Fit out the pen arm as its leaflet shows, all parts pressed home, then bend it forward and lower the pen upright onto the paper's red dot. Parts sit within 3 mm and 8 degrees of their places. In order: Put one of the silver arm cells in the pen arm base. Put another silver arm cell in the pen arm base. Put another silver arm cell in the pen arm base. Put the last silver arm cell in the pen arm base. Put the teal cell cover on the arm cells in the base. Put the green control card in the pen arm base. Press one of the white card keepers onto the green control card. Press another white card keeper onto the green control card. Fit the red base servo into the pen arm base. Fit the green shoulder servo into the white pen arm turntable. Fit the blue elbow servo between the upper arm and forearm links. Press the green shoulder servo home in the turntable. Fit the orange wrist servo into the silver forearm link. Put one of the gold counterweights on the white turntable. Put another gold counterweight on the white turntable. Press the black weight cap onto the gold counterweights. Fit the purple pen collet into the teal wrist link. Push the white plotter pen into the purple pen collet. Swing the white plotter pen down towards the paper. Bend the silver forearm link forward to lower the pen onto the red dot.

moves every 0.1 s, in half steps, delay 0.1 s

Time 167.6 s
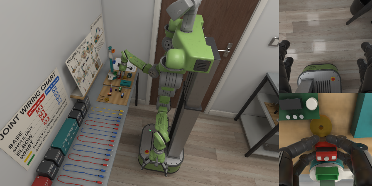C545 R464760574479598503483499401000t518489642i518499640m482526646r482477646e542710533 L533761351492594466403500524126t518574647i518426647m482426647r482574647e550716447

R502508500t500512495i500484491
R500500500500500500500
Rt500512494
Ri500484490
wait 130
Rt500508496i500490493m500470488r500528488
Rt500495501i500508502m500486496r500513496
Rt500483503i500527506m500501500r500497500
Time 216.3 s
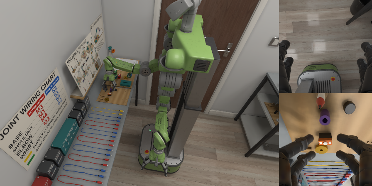C545 R443754518497594466600500492042t518471647i518529647m482529646r482471647e521701527 L533761351492594466403500524126t518574647i518426647m482426647r482574647e550716447

R500504500
R500516500500498500500
R500532500
R502540500
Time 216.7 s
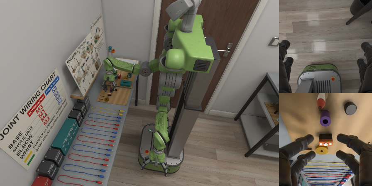C545 R443755518497594466600500492042t518471647i518529647m482529646r482471647e521702527 L533761351492594466403501524126t518574647i518426647m482426647r482574647e550716447

R502536500t500503500i500497500m500498500r500503500
R502522500t500506500i500495500m500496500r500505500
R502510500r500505500
Rt500506500i500495500m500496500r500505500
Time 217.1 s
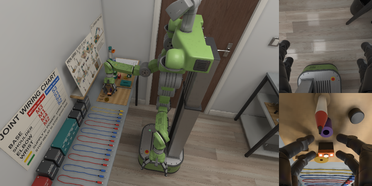C545 R443762518498594466600500493037t518474647i518527647m482527646r482473647e520703527 L533761351492594466403500524126t518574647i518426647m482426647r482574647e550716447

R502500500t500506500i500495500m500496500r500505500
R502500500500498500500t500506500i500495500m500496500r500505500
Rt500506500i500495500m500496500r500501500
Rt500506500i500495500m500501500
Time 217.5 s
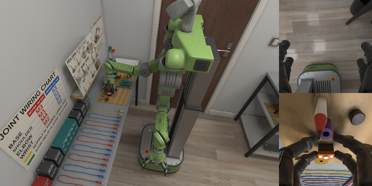C545 R443763518498594466600500493024t518481647i518521647m482524646r482478647e520703527 L533761351492594466403500524126t518574647i518426647m482426647r482574647e550716447

Rt500506500i500495500m500501500
Rt500505500i500495500
Rt500506500i500495500
Rt500506500i500495500
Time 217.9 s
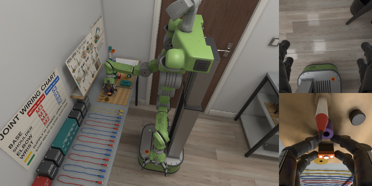C545 R443763518498594466600500493011t518488647i518516647m482525647r482478647e520703527 L533761351492594466403500524126t518574647i518426647m482426647r482574647e550716447

Rt500506500i500495500
Ri500495500
Ri500495500
Ri500495500
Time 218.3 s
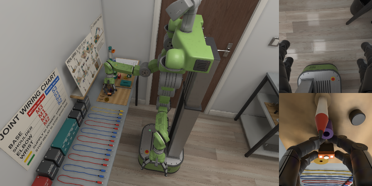C545 R443763518498594466600500493000t518495647i518510647m482525647r482478647e520703527 L533761351492594466403500524126t518574647i518426647m482426647r482574647e550716447

Rt500505498i500494497m500494498r500507498
Rt500514492i500482490m500480493r500520492
Rt500522487i500471481m500468486r500532485
Rt500524485i500468478m500465483r500535482
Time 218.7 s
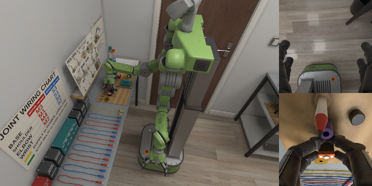C545 R443763518498594466600500493000t518496647i518507646m482523646r482480646e520703527 L533761351492594466403500524126t518574647i518426647m482426647r482574647e550716447

Ri500468479m500466484r500534483
R502498500
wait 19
R502490500
R502480500
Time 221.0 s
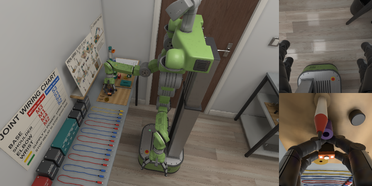C545 R443763518498594466600500493000t518497646i518507646m482522646r482481646e520703527 L533761351492594466403500524126t518574647i518426647m482426647r482574647e550716447

R498470504
R495462508
R494440518500506500500
R497422528500516502500
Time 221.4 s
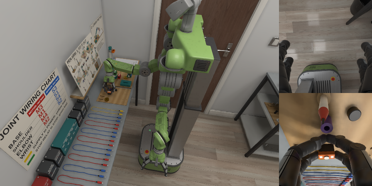C545 R442758519498594466600500493000t518497646i518507646m482522646r482481646e520702528 L533761351492594466403500524126t518574647i518426647m482426647r482574647e550716447

R504412539498530504500
R515410548498542504500
R521408552495548506500
R523408554495550506500
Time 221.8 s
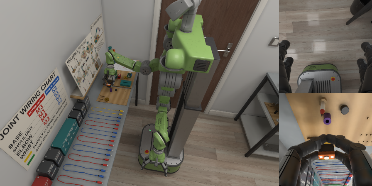C545 R443741526489594467596502474000t518497646i518507646m482522646r482481646e523700530 L533761351492594466403501524126t518574647i518426647m482426647r482574647e550716447

R523410554496552504500
R523410554498552504500
R523412552497552506500
R523410552497552506500
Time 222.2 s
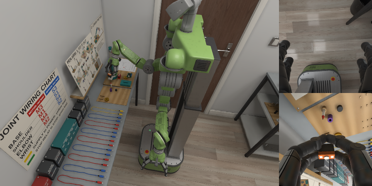C545 R447722537473592471580505440000t518497646i518507646m482522646r482481646e529699532 L533761351492594466403500524126t518574647i518426647m482426647r482574647e550716447

R523408552495552506500
R523410552496552504500
R523412554496554504500e511456509 Le500502500
R520412558496556504500e514444505 Le500502498
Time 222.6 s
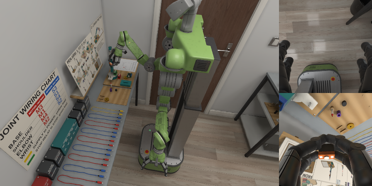C545 R451703549460590482552507415000t518497646i518507646m482522646r482481646e531695535 L533761351492594466403500524126t518574647i518426647m482426647r482574647e550716447

R518420564494558503500e511442509 Le500502496
R513428572492560501500e500448516 Le500502502
R507450577488558499500
R501470576486554497500
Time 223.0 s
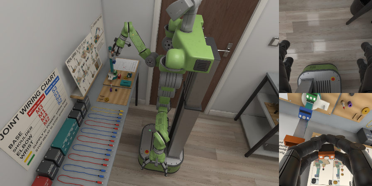C545 R454688560453588495519504402000t518497646i518507646m482522646r482481646e533683537 L533761351492594466403501524126t518574647i518426647m482426647r482574647e550717447

R498492558488540497500
R500504536492524499500
R503506514498512500500
hold
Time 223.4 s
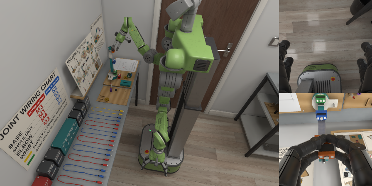C545 R454684575455589502484494402000t518497646i518507646m482522646r482481646e530680542 L533761352492594466403501524126t518574647i518426647m482426647r482574647e550717447

hold
hold
hold
hold
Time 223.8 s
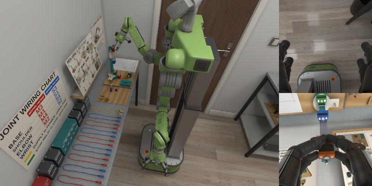C545 R455684575455589503482494402000t518497646i518507646m482522646r482481646e530681542 L533761351492594466403500524126t518574647i518426647m482426647r482574647e550717447

hold
hold
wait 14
R502502500498500500500e504492498 Le500500500
R500506502498500498500e502492498
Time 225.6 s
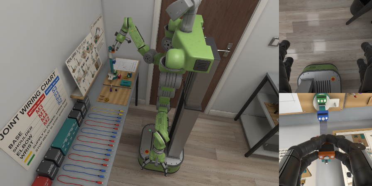C545 R455684575455589503482494402000t518497646i518507646m482522646r482481646e530681542 L533761351492594466403501524126t518574647i518426647m482426647r482574647e550717447

R500508502e500496498
R500506500e502498498
R504504500500500500500e504498496
hold
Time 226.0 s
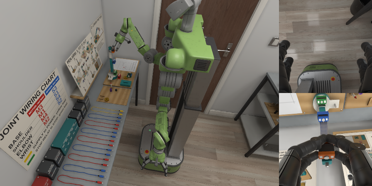C545 R454686576456590503482494402000t518497646i518507646m482522646r482481646e530680542 L533761351492594466403500524126t518574647i518426647m482426647r482574647e550716447

R506500501500500498500
R502502500503500492500
R498502498505498486500
R496504498506498480500
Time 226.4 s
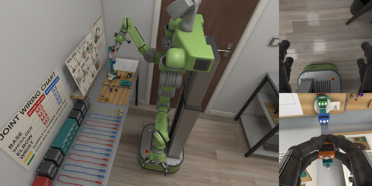C545 R455686576459591503482495402000t518497646i518507646m482523646r482481646e530678542 L533761351492594466403500524126t518574647i518426647m482426647r482574647e550716447

R496504496506500482500
R498506498
R502508498
R504508498
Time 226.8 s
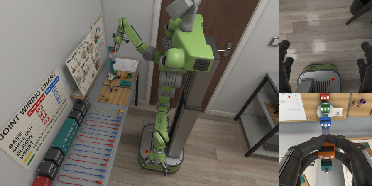C545 R454688576468595506482500402000t518497646i518507646m482522646r482481646e528674541 L533761351492594466403501524126t518574647i518426647m482426647r482574647e550716447

R502508498
R502508500
hold
hold
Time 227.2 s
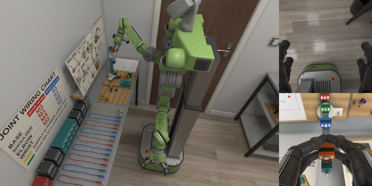C545 R454689576467594506482500402000t518497646i518507646m482522646r482481646e528675541 L533761351492594466403500524126t518574647i518426647m482426647r482574647e550716447

R502506498
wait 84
R500502498
R500498498t500522486i500469480r500533484
Rt500512492i500480488m500475490r500524490
R502498498t500492499i500502498m500491498r500507498
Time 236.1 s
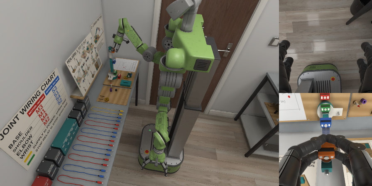C545 R454688576468594506482500402000t518497646i518507646m482522646r482481646e528675541 L533761351492594466403500524126t518574647i518426647m482426647r482574647e550716447

Rt500482501i500518501m500503501r500494501
Rt500483501i500521502m500505501r500492501
Rt500483501m500505500r500492500
Rm500504500r500495500
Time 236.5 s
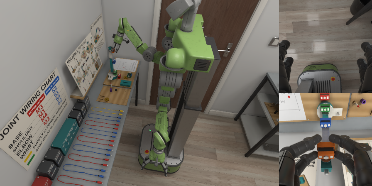C545 R454688576468594506482500402012t518486646i518514645m482524646r482478646e528674541 L533761351492594466403500524126t518574647i518426647m482426647r482574647e550716447

Ri500503500m500501500r500499500
hold
hold
hold
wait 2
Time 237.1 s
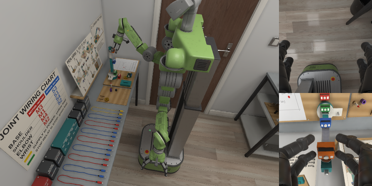C545 R454688576468595506482500402037t518473646i518527647m482527646r482473647e528674541 L533761351492594466403501524126t518574647i518426647m482426647r482574647e550716447

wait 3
R502496498
R502482496
R501466490t500499500i500499500
R499448468t500503500i500494499m500494499r500506499
R497444445500500502500t500500501i500499500m500499500r500501500e492474481
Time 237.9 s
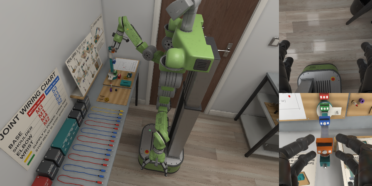C545 R454684574468595506482500402038t518473646i518527647m482527646r482473647e527672541 L533761351492594466403501524126t518574647i518426647m482426647r482574647e550716447

R497484425499500506500t500503500i500495499m500495499r500505499e503514470 Le500506500
R496534417501500508500t500499500i500503500m500502500r500498500
R498568417499502506500
R497576423499502506500m500503501e524574464 Le500498500
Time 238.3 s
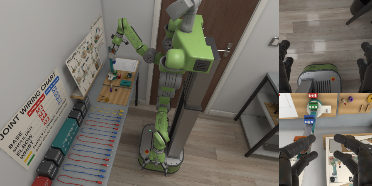C545 R452684559464593507481500402033t518475646i518524646m482524646r482476646e528674535 L533761351492594466403501524126t518574647i518426647m482426647r482574647e550717447

R495580429498502502500e529556467
R491580429496502496500
R487582428497502492500
R485582430497500488500
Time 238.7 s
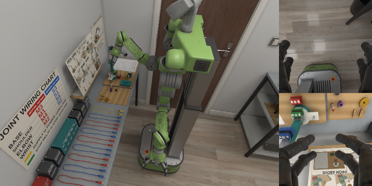C545 R450701544465593507479499402037t518474646i518527646m482527647r482474646e533687528 L533761351492594466403500524126t518574647i518426647m482426647r482574647e550717447

R483582432497500486500
R483580432496502483500
R485580432496502483500
R485580432496502483500
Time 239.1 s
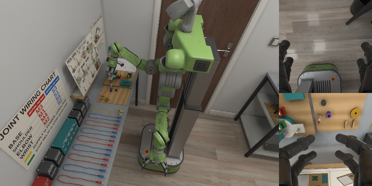C545 R446718529476597505478499402037t518474646i518527646m482527647r482474646e530693523 L533761351492594466403501524126t518574647i518426647m482426647r482574647e550717447

R484580434495502485500
R483580432495502485500
R483582432497500486500
R483580432497500486500
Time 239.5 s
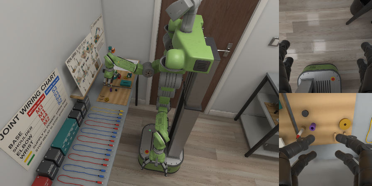C545 R442736515488599503477500403037t518473646i518527646m482527647r482474646e524697519 L533761351492594466403500524126t518574647i518426647m482426647r482574647e550717447

R484578436495502485500
R486570442495502487500
R490556455495500491500
R495538471496500496500
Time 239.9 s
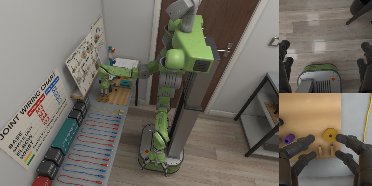C545 R439750503498600501476501403037t518473646i518527646m482527647r482474646e516698514 L533761351492594466403500524126t518574647i518426647m482426647r482574647e550717447

R499518488
R500504498
hold
hold
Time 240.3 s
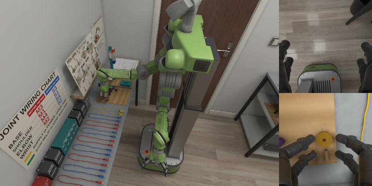C545 R438756499500600500476500403037t518473646i518527646m482527647r482474646e514698513 L533761351492594466403500524126t518574647i518426647m482426647r482574647e550717447

R502498502500500500500
R500500502
R500508502
R500518504
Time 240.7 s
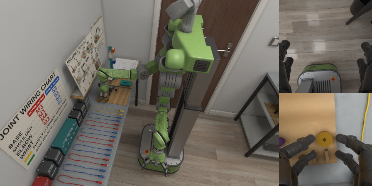C545 R438756499500600500476500403037t518473646i518527646m482527647r482474646e514698513 L533761351492594466403500524126t518574647i518426647m482426647r482574647e550717447

R500528504500502500500
R502532504
R502530504
R502524502
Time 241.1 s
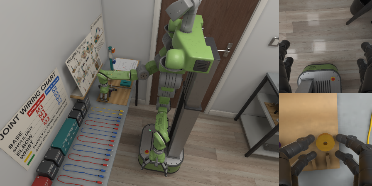C545 R438761500501600500475500403037t518473646i518527646m482527647r482474646e514699513 L533761351492594466403500524126t518574647i518426647m482426647r482574647e550717447

hold
R502504500
hold
Rt500502501i500498501m500497500r500502501
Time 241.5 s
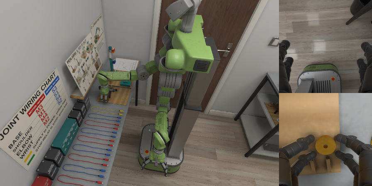C545 R438765500500600500475500403037t518473646i518527646m482527647r482474646e514700513 L533761351492594466403500524126t518574647i518426647m482426647r482574647e550717447

Rt500508500i500493500m500491500r500507500
Rt500511500i500489500m500489500r500511500
Rt500504499i500494499m500494499r500506499
Rt500506498i500490497m500490497r500510497
Rt500506498i500491497m500490496r500509497
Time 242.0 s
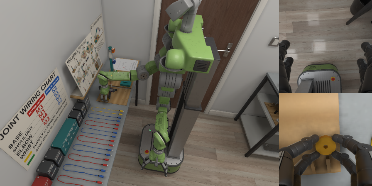C545 R438765500500600500475500403022t518481647i518520647m482519647r482481646e514700513 L533761351492594466403500524126t518574647i518426647m482426647r482574647e550717447

Rt500504499i500495499m500494498r500505499
Ri500496499r500504499
Rm500496499
hold
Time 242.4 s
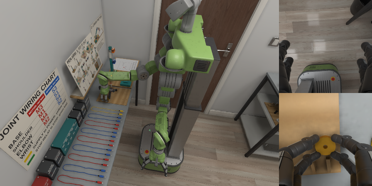C545 R438765500500600500475500403020t519482646i518518646m482517646r482483646e514700513 L533761351492594466403500524126t518574647i518426647m482426647r482574647e550717447

hold
R502500500
R502502500
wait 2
R502494500t500505498i500494498m500493498r500506498
R502488500i500492497m500492497r500508497
Rt500504498i500494498m500494498r500506498
R502492502t500503499i500496499m500496499r500504499
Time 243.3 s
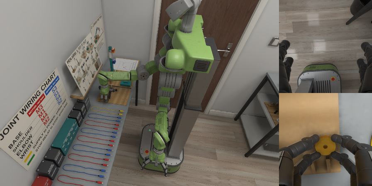C545 R438764500500600500475500403019t519482646i518518646m482517646r482483646e514700513 L533761351492594466403501524126t518574647i518426647m482426647r482574647e550717447

hold
hold
Ri500495498m500495498r500505498
Rt499504499i500494498m500494498r500506498
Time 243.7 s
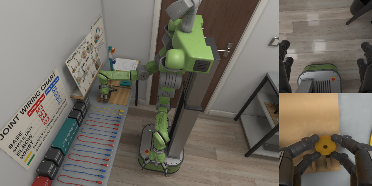C545 R438763500500600500475500403020t519482646i518518646m482517646r482483646e514700513 L533761351492594466403500524126t518574647i518426647m482426647r482574647e550717447

Rt499505498i500493497m500493497r500507497
R502498502m500493497
hold
Rt500505498
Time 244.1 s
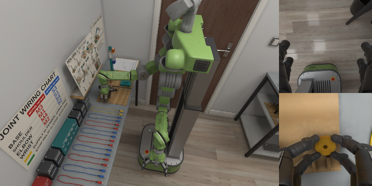C545 R438763500500600500475500403019t518482646i518518646m482517646r482483645e514700513 L533761351492594466403500524126t518574647i518426647m482426647r482574647e550717447

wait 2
R510482505
R517464512500502500500
R519448532500518500500
R513438555500536500500
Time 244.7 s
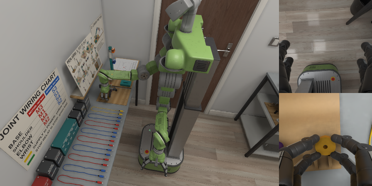C545 R439761501500600500475500403019t519482646i518518645m482517646r482483645e516700514 L533761351492594466403501524126t518574647i518426647m482426647r482574647e550717447

R503436575500552500500
R494442586500560498500
R491452594500564498500
R490462598500564498500
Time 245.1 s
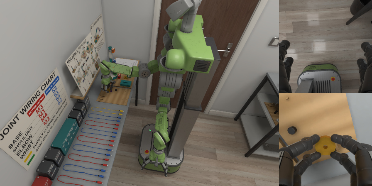C545 R441748515500600500445500417019t519482646i518518645m482517646r482483645e517698519 L533761351492594466403500524126t518574647i518426647m482426647r482574647e550717447

R496474602500560498500
R498482604500558500500
R502488605500556500500
R502490605500554500500
